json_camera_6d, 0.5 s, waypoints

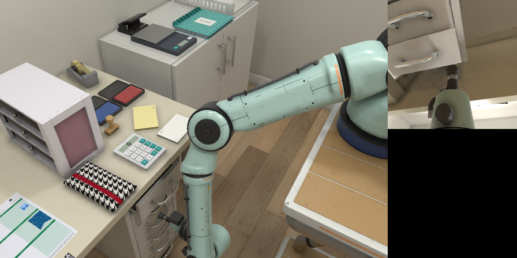R -109 275 1006, -83 -25 49, -54 56 -63, 40. Camera 1458, 0 -74 -68
{"arm": {"position": [-0.109, 0.275, 1.006], "rotation": [0.120, 0.786, 0.606, -0.537, 0.565, -0.626], "gripper": 0.040}}

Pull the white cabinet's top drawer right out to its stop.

{"arm": {"position": [-0.120, 0.278, 1.015], "rotation": [0.104, 0.777, 0.620, -0.537, 0.569, -0.622], "gripper": 0.040}}
